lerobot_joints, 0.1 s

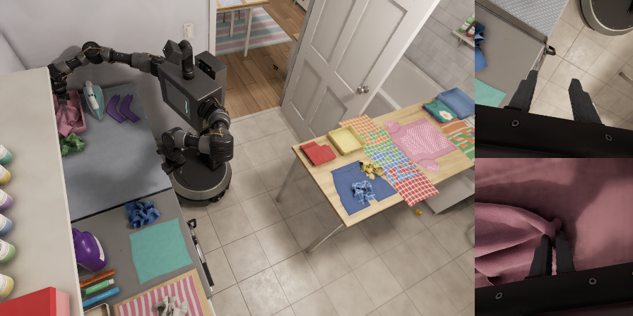R joints 102 53 -122 58 -63 13 -63, 601 -613 872, 20 -7 -98, -33 -94 0, 7. L joints 133 47 -123 131 -72 21 78, 407 316 1002, 0 0 -100, -100 4 0, 44. Torso joints 679. Base. Camera 761 973 2238, -45 -34 -83, -71 70 9
{"right_j1.pos": 101.8, "right_j2.pos": 53.2, "right_j3.pos": -122.3, "right_j4.pos": 57.8, "right_j5.pos": -62.9, "right_j6.pos": 12.6, "right_j7.pos": -62.6, "right_grip.pos": 6, "left_j1.pos": 132.6, "left_j2.pos": 46.8, "left_j3.pos": -122.9, "left_j4.pos": 131.4, "left_j5.pos": -71.6, "left_j6.pos": 21.0, "left_j7.pos": 77.7, "left_grip.pos": 40, "t1.pos": 679.2, "forward.pos": 0.0, "left.pos": 0.0, "turn_left.pos": 0.0}

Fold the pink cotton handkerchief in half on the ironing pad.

{"right_j1.pos": 100.5, "right_j2.pos": 53.5, "right_j3.pos": -122.5, "right_j4.pos": 56.7, "right_j5.pos": -61.5, "right_j6.pos": 12.9, "right_j7.pos": -63.4, "right_grip.pos": 6, "left_j1.pos": 132.6, "left_j2.pos": 46.9, "left_j3.pos": -122.9, "left_j4.pos": 131.4, "left_j5.pos": -71.6, "left_j6.pos": 20.9, "left_j7.pos": 77.6, "left_grip.pos": 40, "t1.pos": 679.3, "forward.pos": 0.0, "left.pos": 0.0, "turn_left.pos": 0.0}
